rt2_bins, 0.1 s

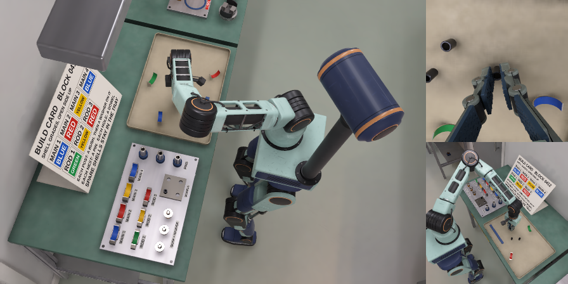R 431 -113 37, 0 0 -100, -33 94 0, 13. Base. Camera 256 789 1641, 0 -43 -90, -97 -21 10

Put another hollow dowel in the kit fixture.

0 127 128 133 128 128 128 255 128 128 128
